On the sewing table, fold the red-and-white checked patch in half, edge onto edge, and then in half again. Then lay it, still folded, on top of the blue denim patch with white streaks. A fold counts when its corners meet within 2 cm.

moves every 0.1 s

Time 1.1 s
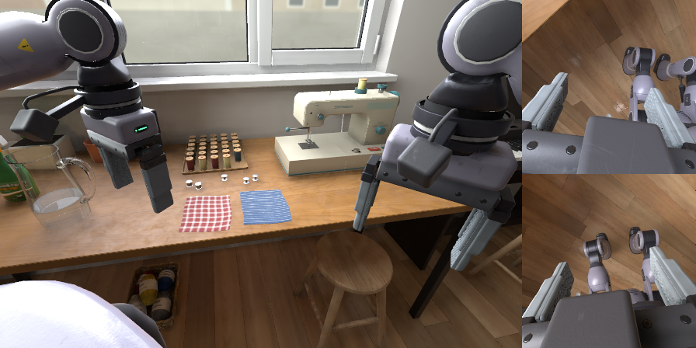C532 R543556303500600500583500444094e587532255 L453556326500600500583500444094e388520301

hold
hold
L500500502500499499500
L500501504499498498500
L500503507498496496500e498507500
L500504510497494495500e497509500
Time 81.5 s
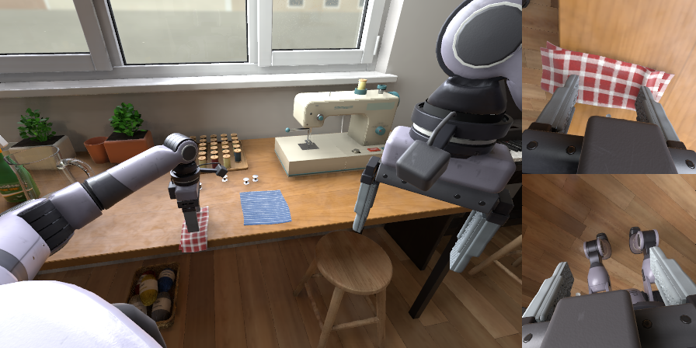C532 R543557303500600500583500444094e587532255 L453616376500600500482500598070e409569319

L499506500
L499506500
L500504500
L500504500
L500504500
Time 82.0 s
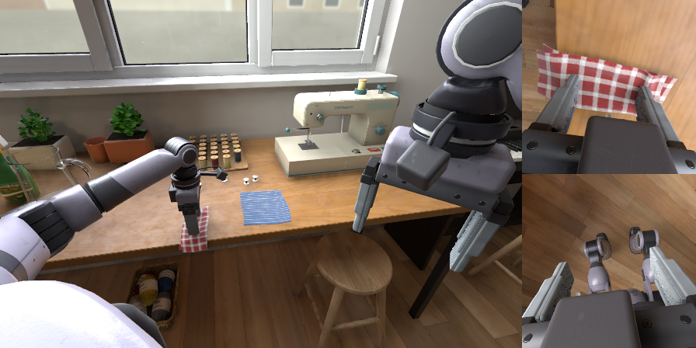C532 R543557303500600500583500444094e587532255 L453618376500600500482500598070e409570319

L500503500
L500502500
L500502500
L500502500
L500502500
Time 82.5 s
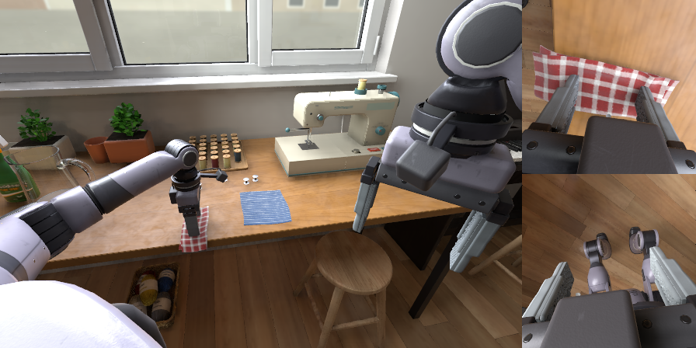C532 R543557303500600500583500444094e587532255 L453619376500600500482500598070e409571319

L500503499
L500500500
L500500500
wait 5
L500501500
L500501501500501500500
L500502502
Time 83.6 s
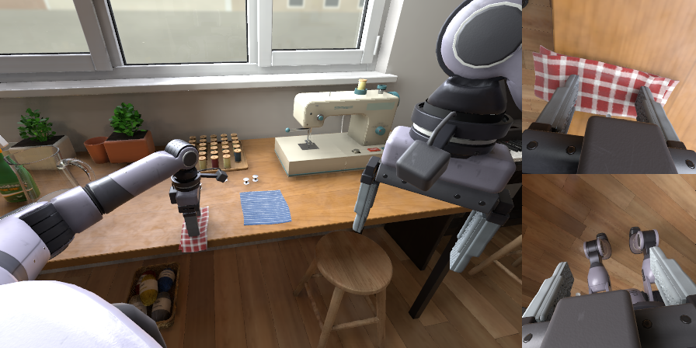C532 R543557303500600500583500444094e587532255 L453619376500600500482500598070e409571319

L500502503500502500500
L499502505500504500500
L499502506500507500500
L499502506500509500500
L499502506500510500500
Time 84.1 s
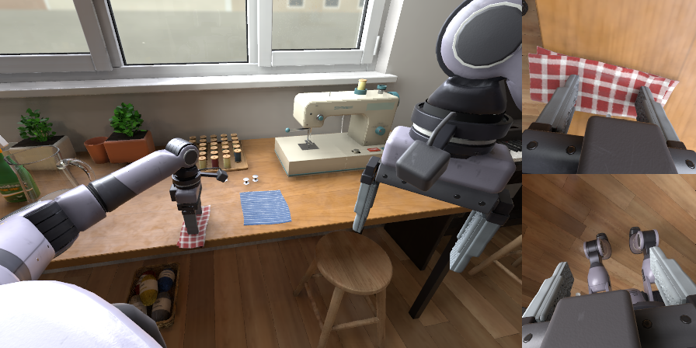C532 R543557303500600500583500444094e587532255 L452619379500600500492500600070e411571320

L499502507500510500500
L499502507500510500500
L499502506500512500500
L499502505500515500500
L499502504500516500500
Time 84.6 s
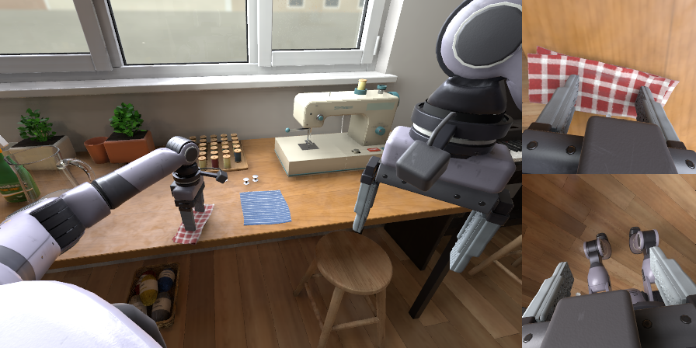C532 R543557303500600500583500444094e587532255 L452619381500600500513500599070e412570321

L499502504500517500500
L500502502500517500500
L500502501500517500500
L500502501500517500500
L500502501500517500500
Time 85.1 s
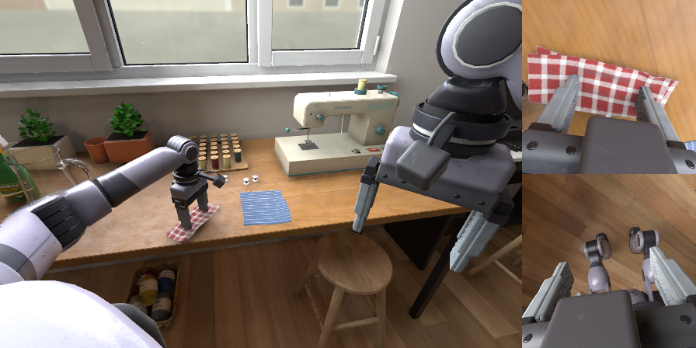C532 R543557303500600500583500444094e587532255 L452619383500600500542500591070e413569322

L500502500500517500500
L500501500500517500500
L500502500500517500500
L500502500500517500500
L500501500500517500500
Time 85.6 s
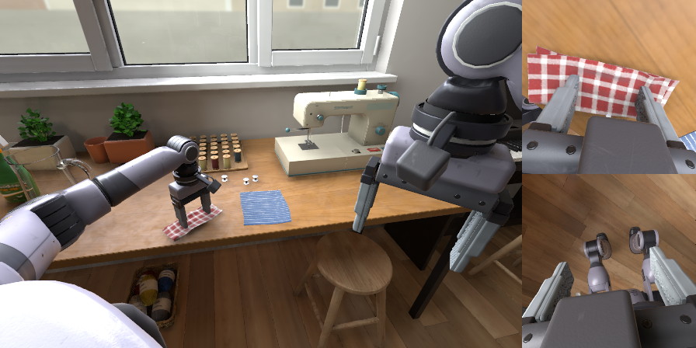C532 R543557303500600500583500444094e587532255 L452619382500600500567500574070e412569322

L500502500500517500500
L500502500500517500500
L500502500500517500500
L500502500499517500500
L500502500499517500500
